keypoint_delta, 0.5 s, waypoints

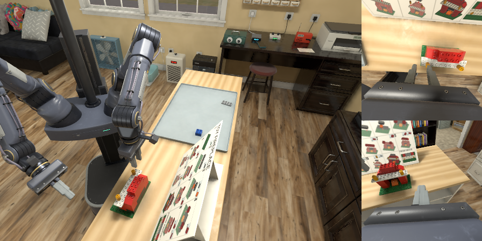R -371 637 340, 74 53 -41, -49 0 -87, 0. L -171 633 481, 0 100 0, -32 0 -95, 27. Base. Camera 765, 0 66 75, 100 0 0

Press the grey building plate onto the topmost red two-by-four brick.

R500500499502501505498501497 L518495521493501485505501517 B500500500
